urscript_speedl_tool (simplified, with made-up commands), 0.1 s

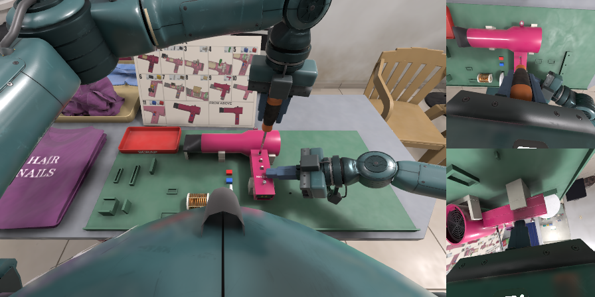R 124 417 249, -86 46 24, -27 0 -96, 0. L 105 281 317, 0 100 1, 98 0 -19, 29. Base. Head 0 52. Camera 510, 0 78 62, 100 0 0

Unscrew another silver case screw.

right: speedl(in_tool([0.000, 0.000, 0.000, 0.00, 0.00, 0.00]), a=5)
right: rq_move(255)
left: speedl(in_tool([0.002, 0.005, -0.001, 0.00, 0.01, -2.19]), a=5)
left: rq_move(255)
set_base([0.000, 0.000, 0.00])
set_head([0.00, 0.00])
